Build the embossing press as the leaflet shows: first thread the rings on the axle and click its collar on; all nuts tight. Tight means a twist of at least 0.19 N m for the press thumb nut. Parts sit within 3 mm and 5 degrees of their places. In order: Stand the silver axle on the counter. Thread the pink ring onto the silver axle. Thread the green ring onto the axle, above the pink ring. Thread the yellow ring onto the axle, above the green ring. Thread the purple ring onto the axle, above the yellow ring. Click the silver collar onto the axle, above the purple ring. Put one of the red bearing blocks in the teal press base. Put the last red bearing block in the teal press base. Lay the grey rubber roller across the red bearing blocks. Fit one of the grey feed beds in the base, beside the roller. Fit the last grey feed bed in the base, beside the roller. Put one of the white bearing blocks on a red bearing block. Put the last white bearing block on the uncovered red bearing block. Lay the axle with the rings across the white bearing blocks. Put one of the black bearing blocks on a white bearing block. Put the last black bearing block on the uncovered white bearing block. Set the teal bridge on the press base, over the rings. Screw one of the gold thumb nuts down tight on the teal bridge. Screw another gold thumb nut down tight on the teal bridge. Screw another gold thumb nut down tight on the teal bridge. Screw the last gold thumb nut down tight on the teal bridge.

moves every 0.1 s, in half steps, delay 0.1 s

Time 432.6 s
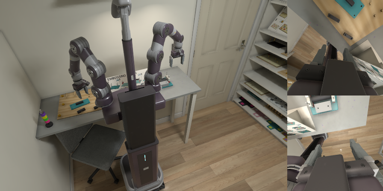C540 R557693570500600500594500534094e520599524 L365718510500600501558499582057e397604487

L457516496511492518500
L444520496513488523500
L436520496515486526500
L436520496514486528500
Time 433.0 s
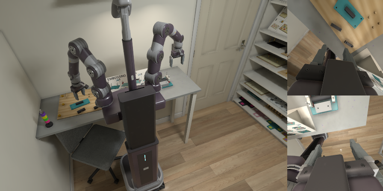C540 R557693570500600500594500534094e520599524 L355722510486599508551500586057e393606487

L437520492514486528500
L438518490516488528500e466518501
L441516482514488528500e462520500
L440516478511488529500
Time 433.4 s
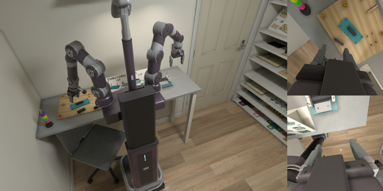C540 R557693570500600500594500534094e520599524 L342727509465592517543500590057e385611487

L442518477509486530500
L442516477509486530500
L445516475510488528500
L447516476511488529500
